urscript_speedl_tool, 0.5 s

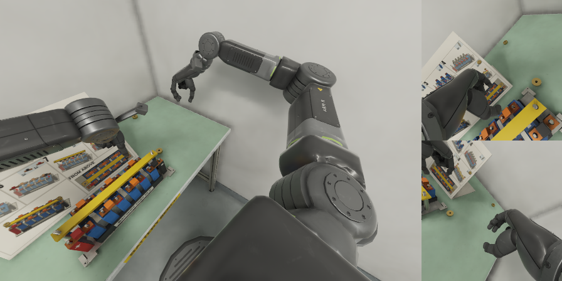R -96 322 521, -1 100 -1, -97 -1 24, 33, tips 15 23 124, 24 71 126, 6 71 125, -10 40 66, -21 39 60. L -288 391 305, 0 100 -1, 69 -1 -73, 30, tips 15 -16 124, 15 -78 125, 6 -43 74, -10 -40 66, -21 -39 59. Base. Head -42 45. Camera 532, 3 74 67, 100 -4 0

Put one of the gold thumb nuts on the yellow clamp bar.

speedl(in_tool([-0.012, -0.002, -0.003, 0.00, 0.00, -0.01]), a=5) # right
rq_move(168) # right
set_thumb([0.000, 0.000, 0.000]) # right
set_index([0.000, 0.000, 0.000]) # right
set_middle([0.000, 0.000, 0.000]) # right
set_ring([0.000, 0.000, 0.000]) # right
set_little([0.000, 0.000, 0.000]) # right
speedl(in_tool([0.185, -0.025, 0.068, 0.00, 0.00, -0.03]), a=5) # left
rq_move(174) # left
set_thumb([0.000, 0.000, 0.000]) # left
set_index([0.000, 0.000, 0.000]) # left
set_middle([0.000, 0.000, 0.000]) # left
set_ring([0.000, 0.000, 0.000]) # left
set_little([0.000, 0.000, 0.000]) # left
set_base([0.000, 0.000, 0.000])
set_head([0.00, 0.00])
